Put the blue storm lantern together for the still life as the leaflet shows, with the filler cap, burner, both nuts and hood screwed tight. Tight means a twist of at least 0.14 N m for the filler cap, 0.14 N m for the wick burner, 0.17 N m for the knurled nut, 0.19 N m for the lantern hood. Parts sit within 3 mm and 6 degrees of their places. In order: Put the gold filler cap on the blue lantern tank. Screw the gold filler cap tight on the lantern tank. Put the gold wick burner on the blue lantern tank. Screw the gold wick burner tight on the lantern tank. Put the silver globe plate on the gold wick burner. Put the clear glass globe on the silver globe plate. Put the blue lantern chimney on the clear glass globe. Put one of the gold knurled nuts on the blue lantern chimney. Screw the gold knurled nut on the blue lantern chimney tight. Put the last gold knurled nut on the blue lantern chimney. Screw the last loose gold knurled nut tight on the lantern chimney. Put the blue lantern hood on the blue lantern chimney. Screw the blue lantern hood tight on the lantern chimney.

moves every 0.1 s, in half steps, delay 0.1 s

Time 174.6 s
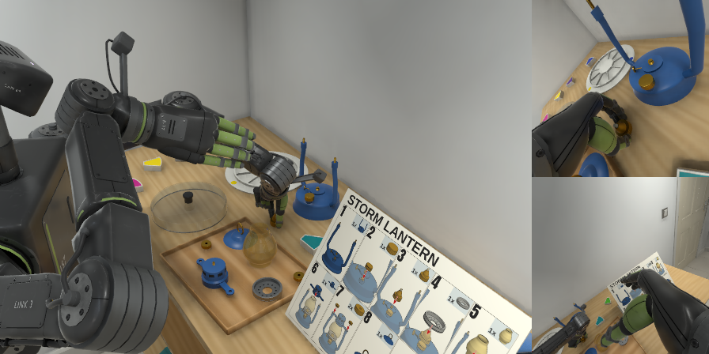C531 R473599455529560575594498465096t515488623i521606624m504606625r487607622l472604602e454599359 L498708547500600500516500401025t515475624i524436625m505434625r490457556l478458551e441640561

L498472499
L500464500
L504464501
L511460506
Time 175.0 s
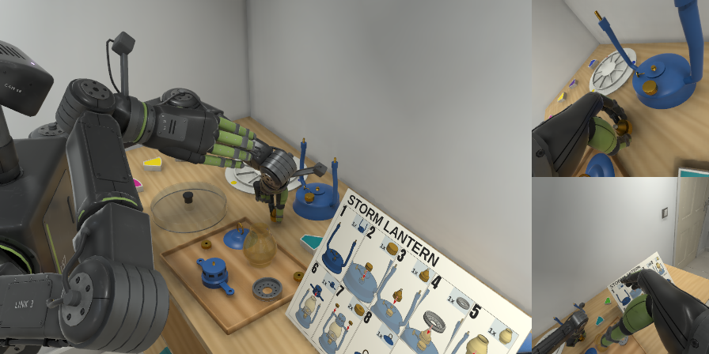C531 R473599455529560575594498465096t515488623i521606624m504606625r487607622l472604602e454599359 L499702547500600500516500401025t516475624i524436625m505434625r490457556l478458551e441637562

L517456511500502500500
L523446513
L528440516500502500500e510472490
L535446524e511474489
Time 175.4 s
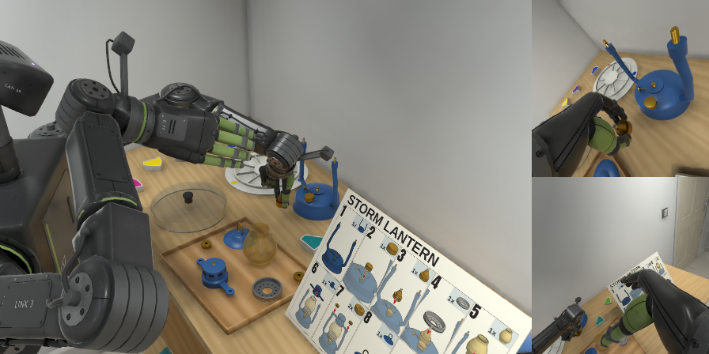C531 R473599455529560575594498465096t515488623i521606624m504606625r487607622l472604602e454599359 L503693549500600500515500401025t516475624i524436625m505434625r490457556l478458551e441634562

L541460532e515482484
L546476532e520488477
L545486530
L545492530
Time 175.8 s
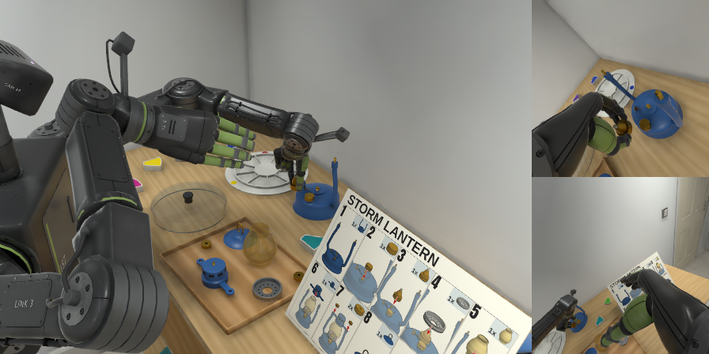C531 R473600455529560575594498465096t515488623i521606624m504606625r487607622l472604602e454599359 L513686556500600499515499401025t516475624i524436625m505434625r490457556l478458551e445630558

L544496528
L539496525
L534496521
L527496518t501480494
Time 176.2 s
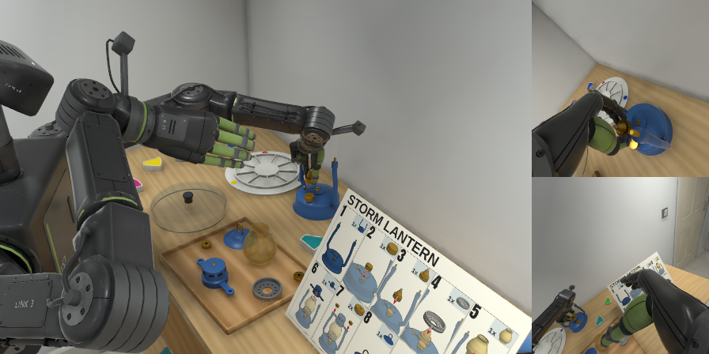C531 R473599455529560575594498465096t515488623i521606624m504606625r487607622l472604602e454599359 L522685562499600499515499401025t516475624i524436625m505434625r490457556l478458551e450630551

L519496512
L508496506
hold
L498498499
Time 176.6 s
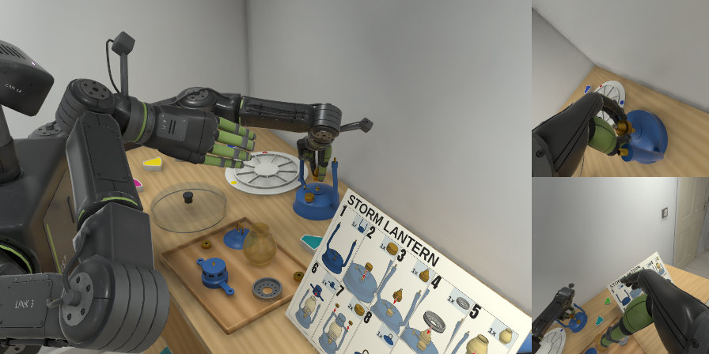C531 R473599455529560575594498465096t515488623i521606624m504606625r487607622l472604602e454599359 L526685565500600499515500401025t515475624i524436625m505434625r490457556l478458551e453631546

hold
hold
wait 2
L499508502492498507500
L498518503487496513500
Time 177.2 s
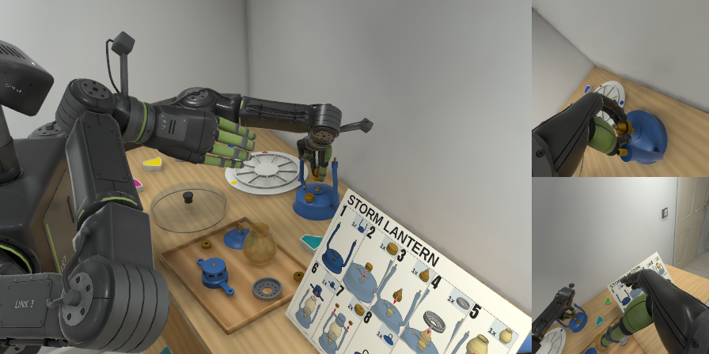C531 R473599455529560575594498465096t515488623i521606624m504606625r487607622l472604602e454599359 L526685565500600500515500401025t515475624i524436625m505434625r490457556l478458551e453631546

L496524502489496511500
L497524500494498505500
L497522500
L496518499
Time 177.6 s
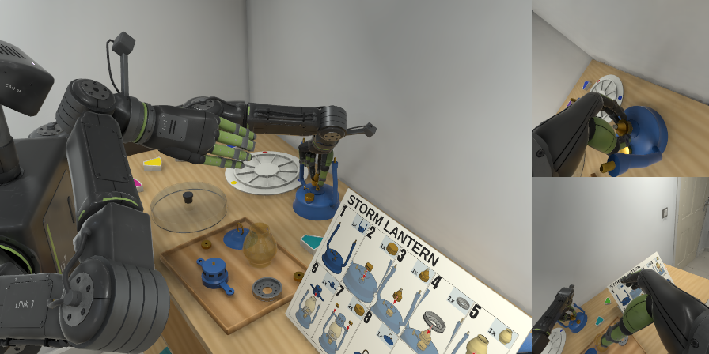C531 R473599455529560575594498465096t515488623i521606624m504606625r487607622l472604602e454599359 L526691565492599492518493402025t515475624i524436625m505434625r490457556l478458551e457635540

L496510499
hold
hold
hold
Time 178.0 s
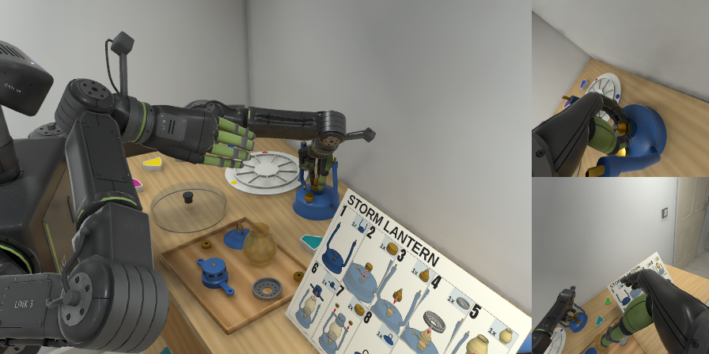C531 R473599455529560575594498465096t515488623i521606624m504606625r487607622l472604602e454599359 L526693565493599492518493402025t515475624i524436625m505434625r490457556l478458551e457636539

hold
hold
hold
hold
L497502500
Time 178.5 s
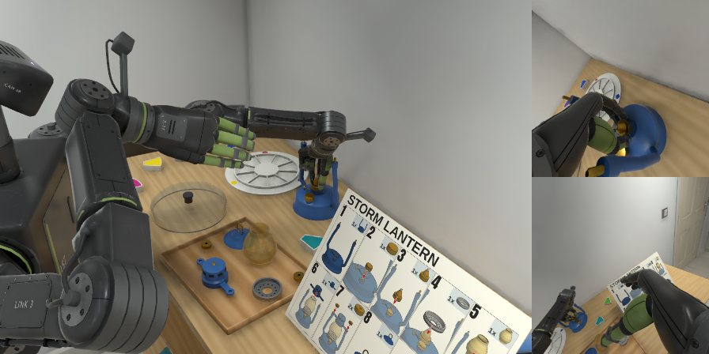C531 R473599455529560575594498465096t515488623i521606624m504606625r487607622l472604602e454599359 L526693565493599492518493402025t515475624i524436625m505434625r490457556l478458551e457636539

L500500500
L497496498
L492494497
L494496498
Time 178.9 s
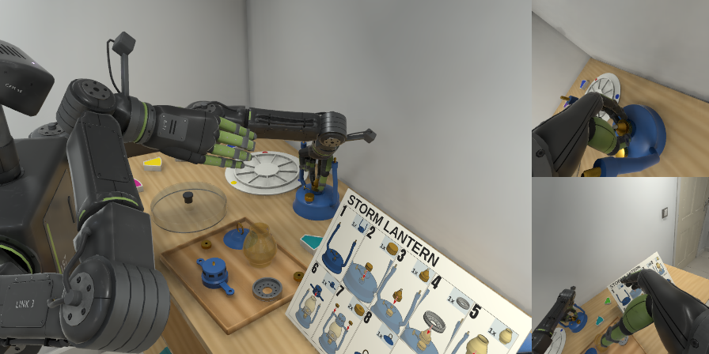C531 R473600455529560575594498465096t515488623i521606624m504606625r487607622l472604602e454599359 L526694566492599492518493402025t515474624i524436625m505434625r490457556l478458551e457636539

L494498498
L497500498
L497504498
L497504498
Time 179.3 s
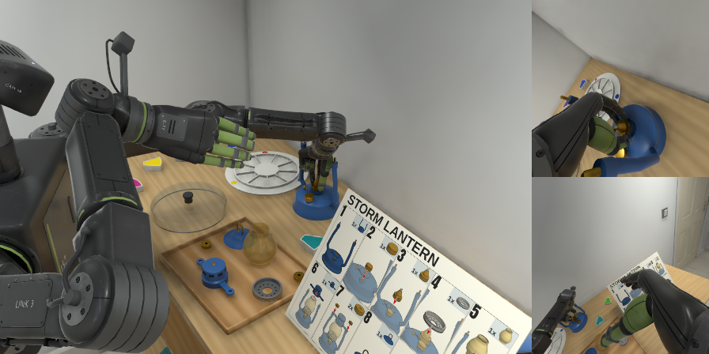C531 R473599455529560575594498465096t515488623i521606624m504606625r487607622l472604602e454599359 L526694566493599492518493402025t516474624i524436625m505434625r490457556l478458551e457636540

L496506499
hold
L497504500
hold
L497502498
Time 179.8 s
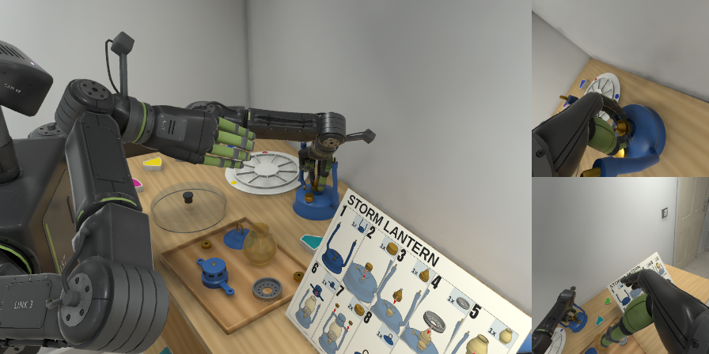C531 R473599455529560575594498465096t515488623i521606624m504606625r487607622l472604602e454599359 L526694566493599492518493402025t515474624i524436625m505434625r490457556l478458551e457637539

L496502499t501481494i498510497m501510496
L497500500
L498498499
hold
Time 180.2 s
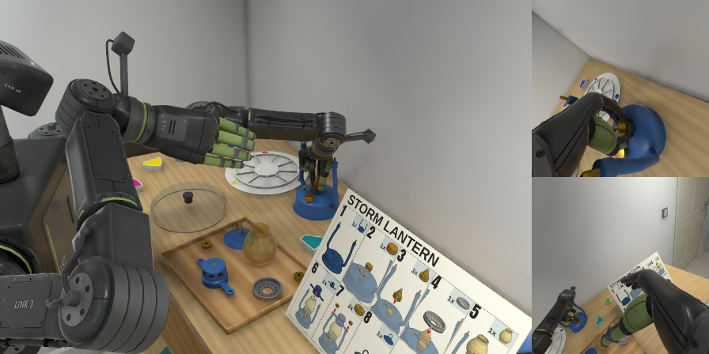C531 R473599455529560575594498465096t515488623i521606624m504606625r487607622l472604602e454599359 L526694566493599492518493402025t515475624i524436625m507434625r490457556l478458551e457637539

L497496498
L495496496
L498498496
hold
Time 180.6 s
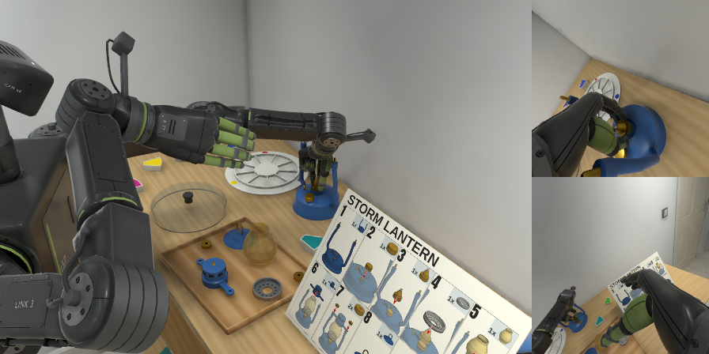C531 R473599455529560575594498465096t515488623i521606624m504606625r487607622l472604602e454599359 L526694566493599492518493402025t515475624i524436625m507434625r490457556l478458551e457637539

L498500496
L496500495
L495502496
L497502498
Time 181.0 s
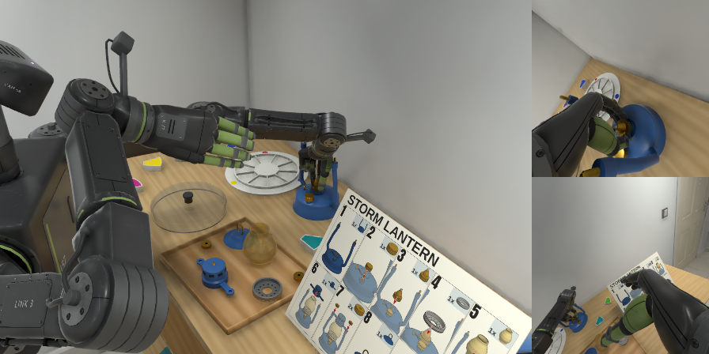C531 R473599455529560575594498465096t515488623i521606624m504606625r487607622l472604602e454599359 L526694566493599492518493402025t515474624i524436625m507433625r490457556l478458551e457637539

L497504498
hold
L497502498
hold
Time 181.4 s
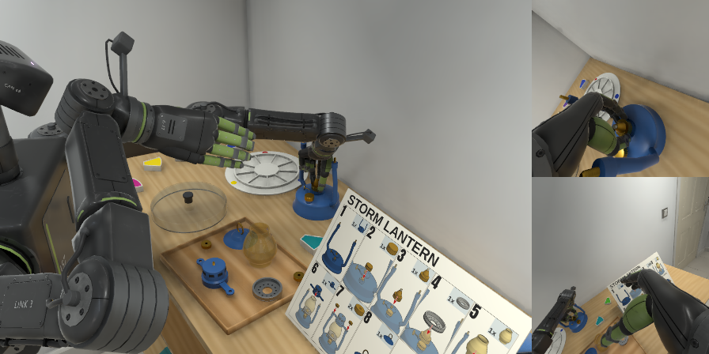C531 R473599455529560575594498465096t515488623i521606624m504606625r487607622l472604602e454599359 L526694566493599492518493402025t515474624i524436625m507434625r490457556l478458551e457637539

hold
L498502499
hold
L496500499
L496498499
hold
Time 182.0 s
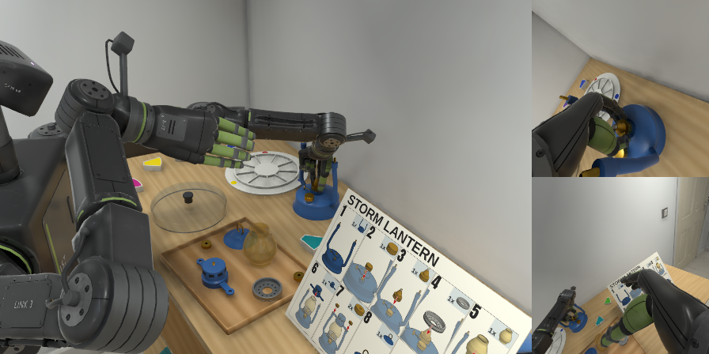C531 R473599455529560575594498465096t515488623i521606624m504606625r487607622l472604602e454599359 L526694566493599492518493402025t515474624i524436625m507434625r490457556l478458551e457637539

Lt503481495
L497502500
hold
L497502498
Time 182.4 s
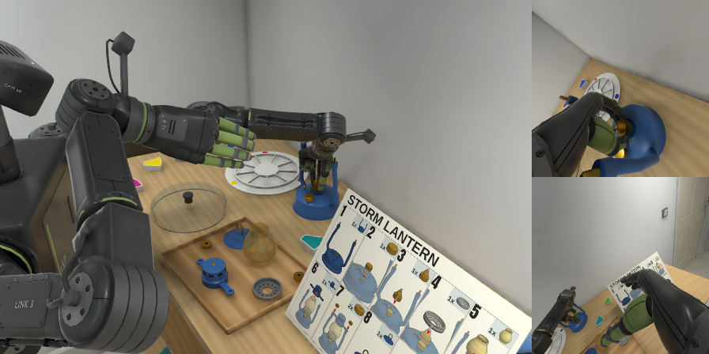C531 R473599455529560575594498465096t515488623i521606624m504606625r487607622l472604602e454599359 L526694566493599492518493402025t515475624i524436625m507434625r490457556l478458551e457637539

L497500500
L498500503
L498500499
hold
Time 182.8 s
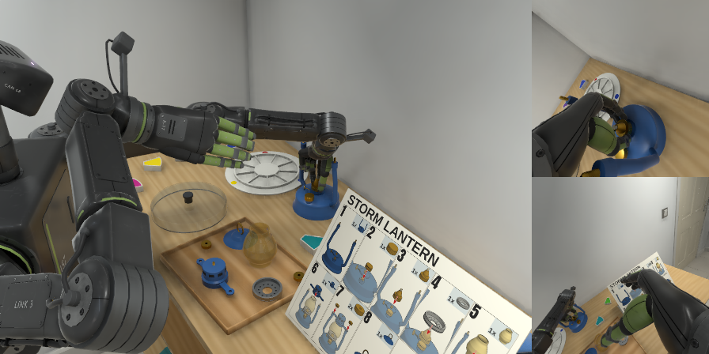C531 R473599455529560575594498465096t515488623i521606624m504606625r487607622l472604602e454599359 L526694566493599492517493402025t515475624i524437625m507434625r490457556l478458551e457637539

L497502498
hold
L498504499
L498502499
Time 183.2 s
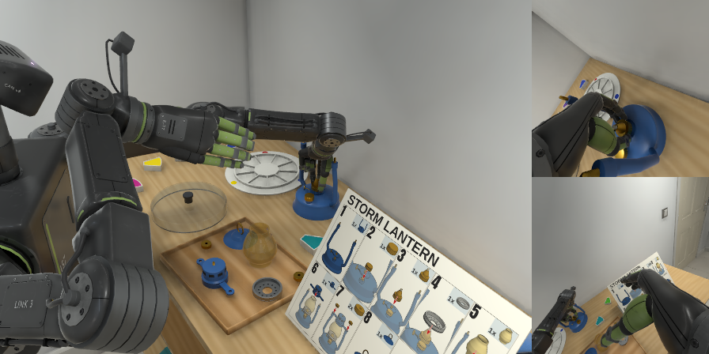C531 R473599455529560575594498465096t515488623i521606624m504606625r487607622l472604602e454599359 L526694566493599492518493402025t515475624i524436625m507434625r490457556l478458551e457637539

L498498499
hold
L498502499
hold
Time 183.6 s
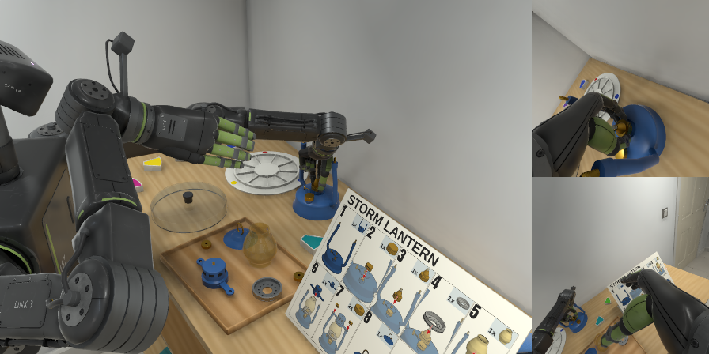C531 R473599455529560575594498465096t515488623i521606624m504606625r487607622l472604602e454599359 L526694566493599492518493402025t515475624i524437625m507434625r490457556l478458551e458637538

L497502498
hold
L500500497
L500498497
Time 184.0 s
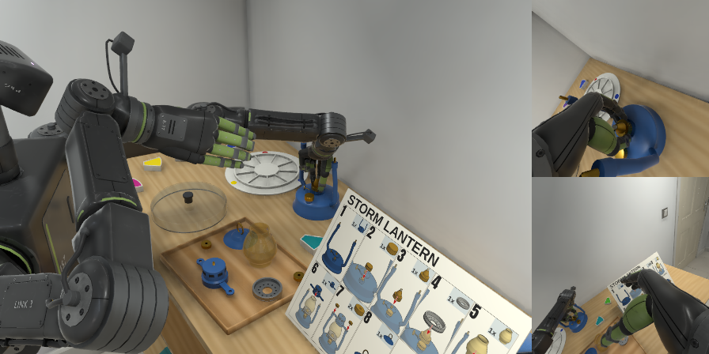C531 R473599455529560575594498465096t515488623i521606624m504606625r487607622l472604602e454599359 L526694566493599492518493402025t515475624i524436625m507434625r490457556l478458551e457637539

hold
L498500499
L497502498
Lt503479494i498508498m499510496
L498502499
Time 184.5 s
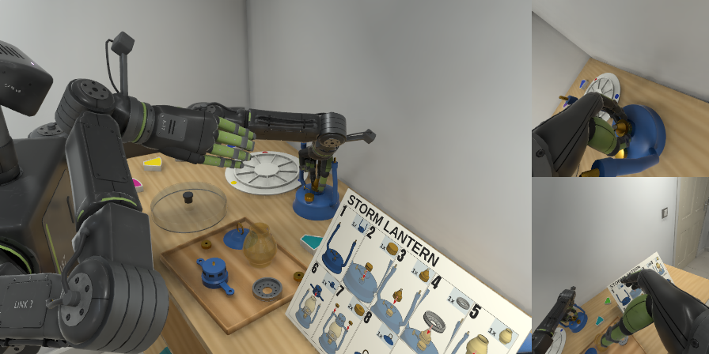C531 R473599455529560575594498465096t515488623i521606624m504606625r487607622l472604602e454599359 L526694566493599492518493402025t516475624i524436625m507434625r490457556l478458551e457637538

L499500494
L498500493
hold
L496496495
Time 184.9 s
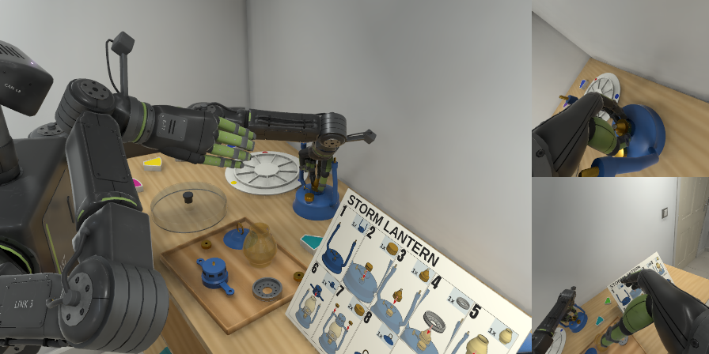C531 R473599455529560575594498465096t515488623i521606624m504606625r487607622l472604602e454599359 L526694565493599492518493402025t516474624i523435625m506433625r490457556l478458551e457637539

hold
L497500498t503481495i498511497
hold
L497502498
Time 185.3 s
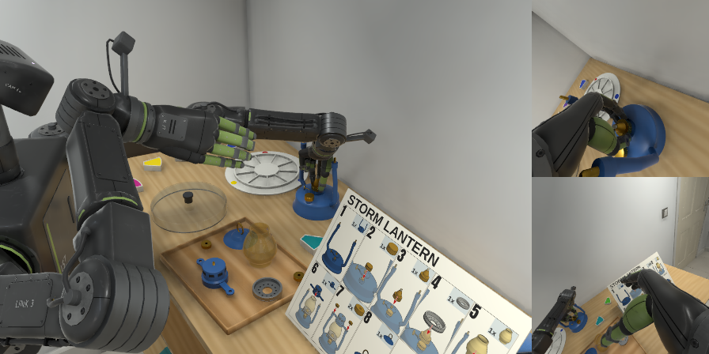C531 R473599455529560575594498465096t515488623i521606624m504606625r487607622l472604602e454599359 L526694566493599492518493402025t516474624i523435626m506433625r490457556l478458551e457637539

hold
L495500496
L494498495
L494500498
L496500499t500481495i499511497m500511496
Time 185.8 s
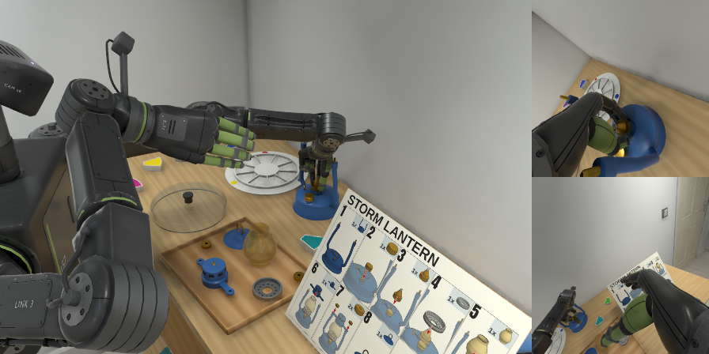C531 R473599455529560575594498465096t515488623i521606624m504606625r487607622l472604602e454599359 L526694565493599492518493402025t517474624i523435626m506433625r490457556l478458551e457637540

L497502498
hold
L497504498
hold
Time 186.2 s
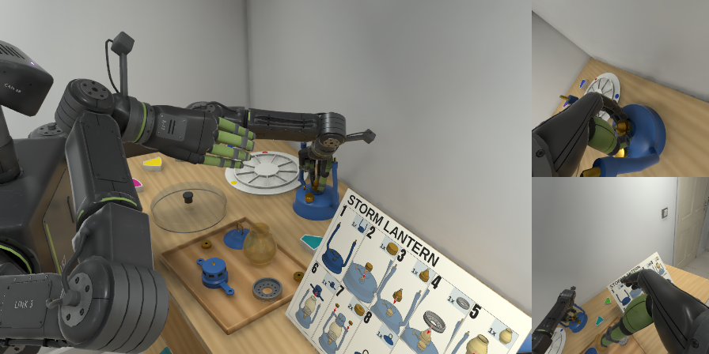C531 R473599455529560575594498465096t515488623i521606624m504606625r487607622l472604602e454599359 L526694566493599492518493402025t517474624i524435626m506434625r490457556l478458551e457637539

L494500498
L493500500
L493500500
L493496502
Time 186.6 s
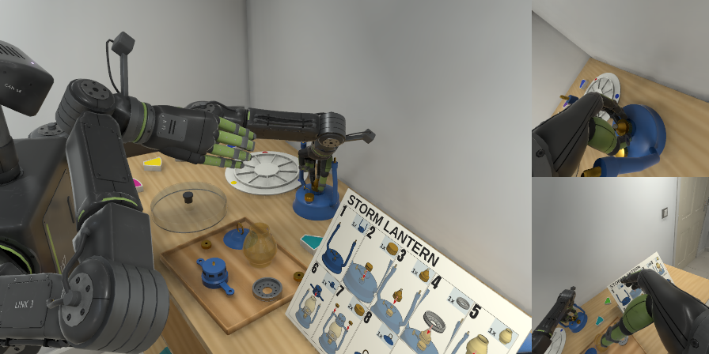C531 R473599455529560575594498465096t515488623i521606624m504606625r487607622l472604602e454599359 L526694566493599492518493402025t517474624i524435626m506434625r490457556l478458551e457637540

L496496502
L497500500
L496500499
L496502499
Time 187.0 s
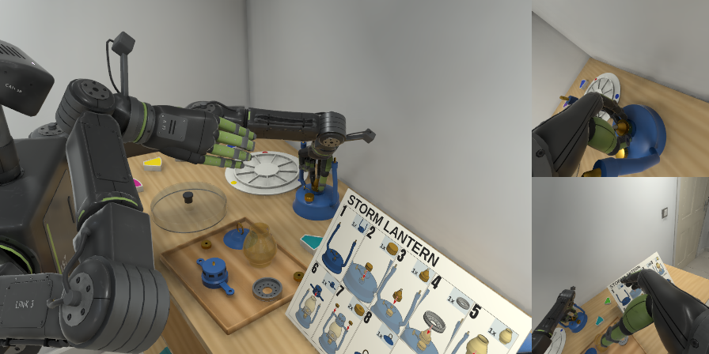C531 R473599455529560575594498465096t515488623i521606624m504606625r487607622l472604602e454599359 L526694566493599492518493402025t517475624i524436626m506434625r490457556l478458551e457637540

hold
L494502501
L495502504
L495498504t499480494i498509497
L497500500
hold
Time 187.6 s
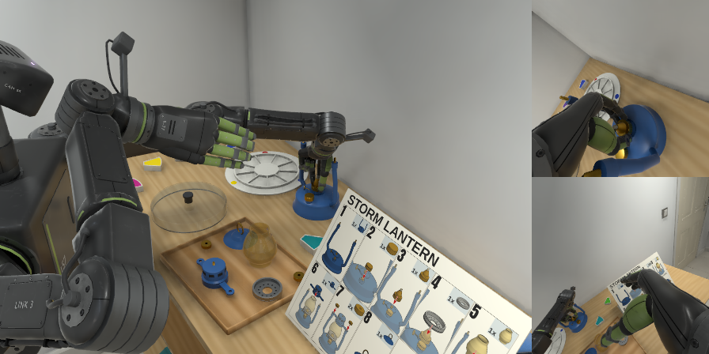C531 R473599455529560575594498465096t515488623i521606624m504606625r487607622l472604602e454599359 L526694566493599491517493402025t517475624i524436626m506434625r490457556l478458551e457637540

hold
L496502499
hold
L498500503
hold
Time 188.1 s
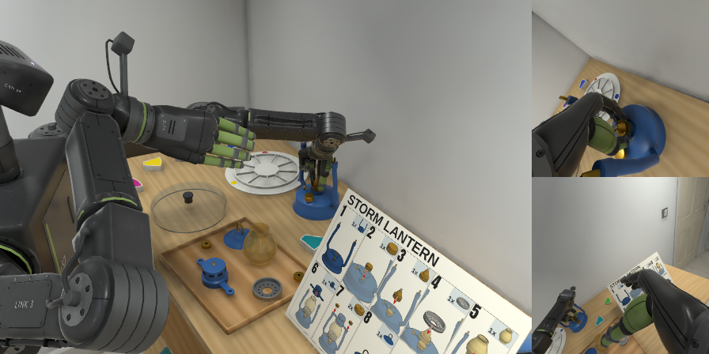C531 R473599455529560575594498465096t515488623i521606624m504606625r487607622l472604602e454599359 L526694566493599492518493402025t516475624i523436625m506434625r490457556l478458551e457637539

L498498503
L499496504
L498496503
L497498500
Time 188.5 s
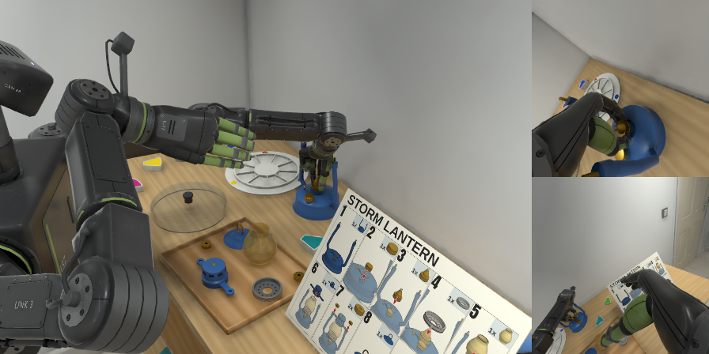C531 R473599455529560575594498465096t515488623i521606624m504606625r487607622l472604602e454599359 L526694566492599491518493402025t514475624i523437625m506434625r490457556l478458551e458637538

L497500500
hold
L496502499
hold
L500500500
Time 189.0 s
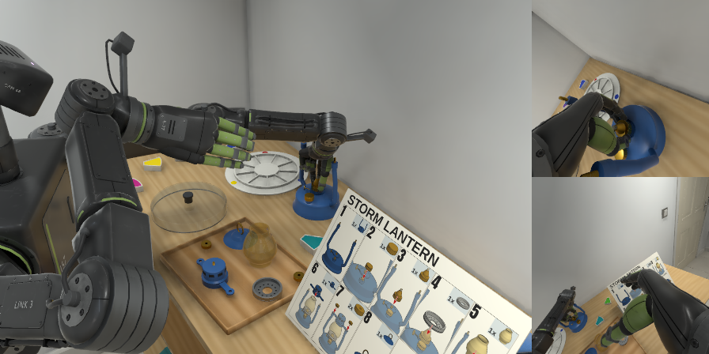C531 R473599455529560575594498465096t515488623i521606624m504606625r487607622l472604602e454599359 L526694566493599492518493402025t514475624i523437625m506434625r490457556l478458551e458637538

L498498499
Lt503479494i499507498
L496500499
L496502499
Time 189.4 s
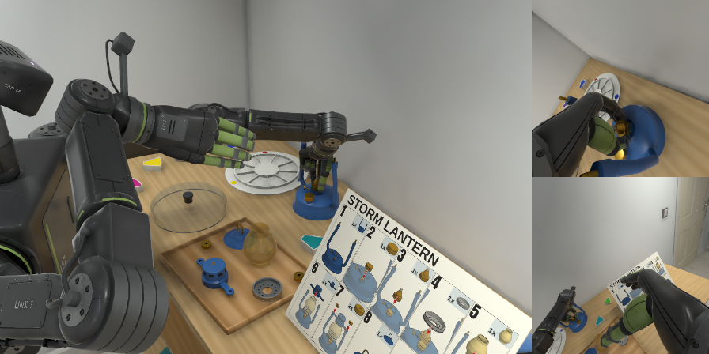C531 R473599455529560575594498465096t515488623i521606624m504606625r487607622l472604602e454599359 L526694566493599492518493402025t514475624i523437625m506434625r490457556l478458551e458637538

hold
L498502499
L500500497
L497500498
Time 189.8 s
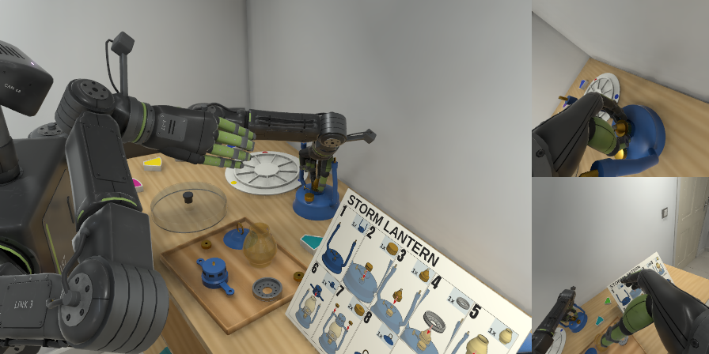C531 R473599455529560575594498465096t515488623i521606624m504606625r487607622l472604602e454599359 L526695566493599492518493402025t514475624i523437625m506434625r490457556l478458551e458637538

hold
hold
L498502499
Lt504480494
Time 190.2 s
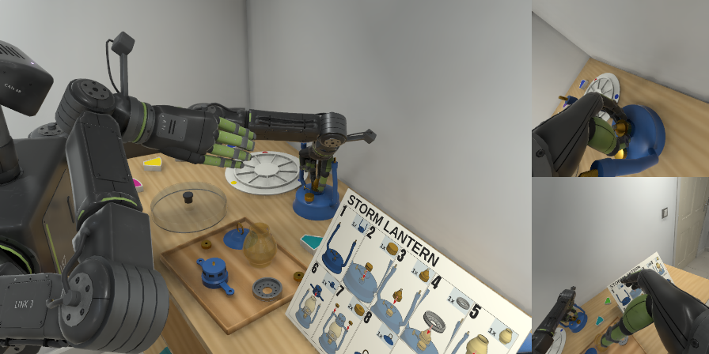C531 R473599455529560575594498465096t515488623i521606624m504606625r487607622l472604602e454599359 L526694566493599492518493402025t514475624i523436625m506434625r490457556l478458551e458637538

L497500498
L499498494
hold
L498500496
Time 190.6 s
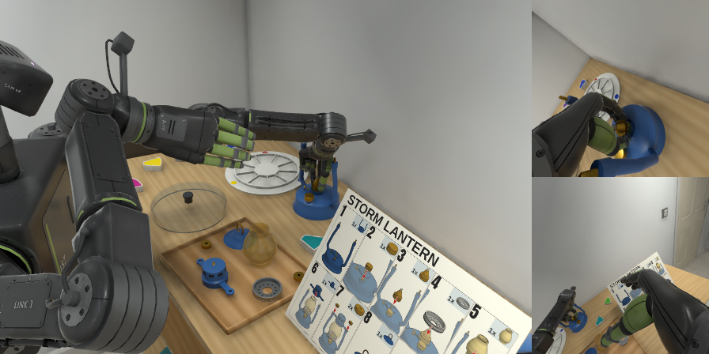C531 R473599455529560575594498465096t515488623i521606624m504606625r487607622l472604602e454599359 L526694566493599492518493402025t515474624i523436625m507433625r490457556l478458551e458637538

L497502498
hold
L500504497
L499502494
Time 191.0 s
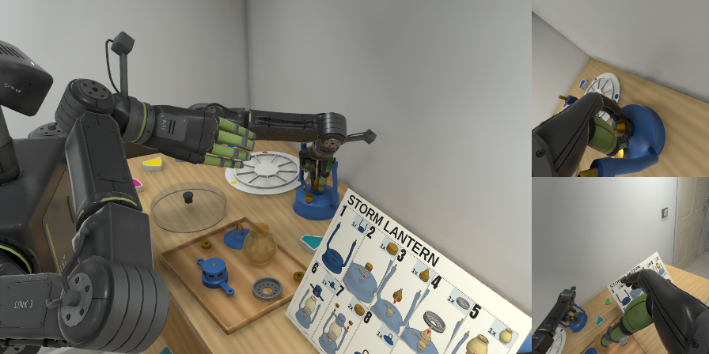C531 R473599455529560575594498465096t515488623i521606624m504606625r487607622l472604602e454599359 L526695566493599492518493402025t515474624i524436625m507433625r490457556l478458551e458637538

L496500495
hold
hold
hold
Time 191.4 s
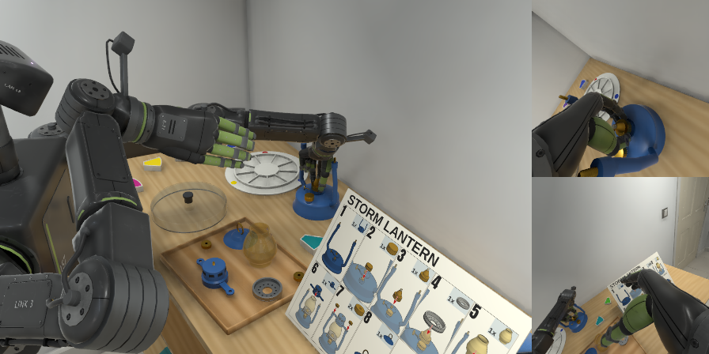C531 R473599455529560575594498465096t515488623i521606624m504606625r487607622l472604602e454599359 L526695566493599492518493402025t515474624i524436625m507433625r490457556l478458551e458637538

L497500498
hold
L496498495
L493498492
L494498491
L496496492t502482495i499511497m499512495
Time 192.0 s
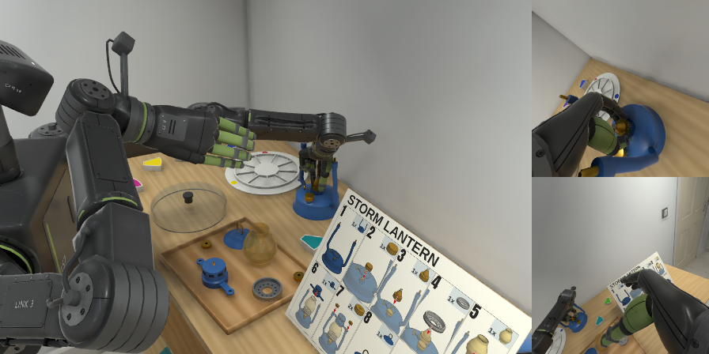C531 R473599455529560575594498465096t515488623i521606624m504606625r487607622l472604602e454599359 L526694565493599492518493402025t516473624i524435626m507433625r490457556l478458551e457637539

L494496495
L495498496
hold
L497500498
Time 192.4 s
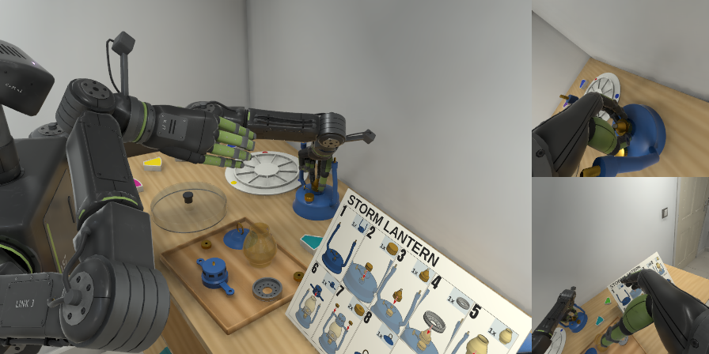C531 R473599455529560575594498465096t515488623i521606624m504606625r487607622l472604602e454599359 L526694565493599492518493402025t517474624i525435626m506433625r490457556l478458551e457637540

hold
L496502495
L495502494
L493500492
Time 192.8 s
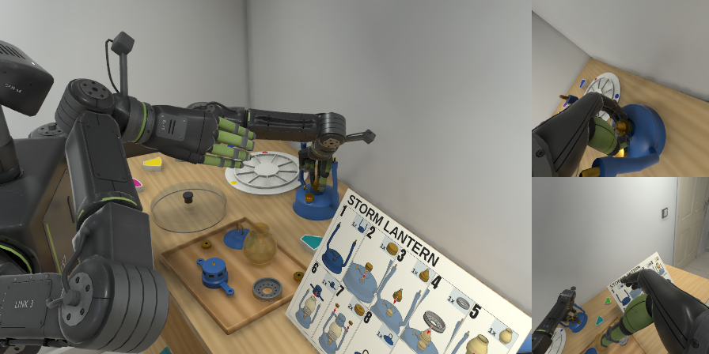C531 R473599455529560575594498465096t515488623i521606624m504606625r487607622l472604602e454599359 L526695565493599492518493402025t517474624i525435625m506434625r490457556l478458551e457637540

L494498495
L497498498
L498500499
L497502498
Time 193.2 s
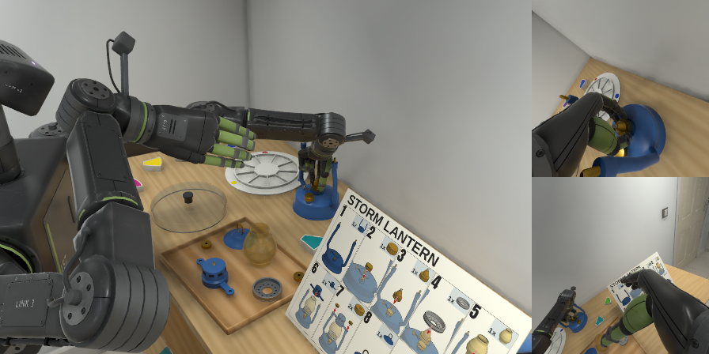C531 R473599455529560575594498465096t515488623i521606624m504606625r487607622l472604602e454599359 L526694565493599492518493402025t517474624i525435626m506434625r490457556l478458551e457637540

Lt500481495i498510497
L497502498
L494500498
L494498498
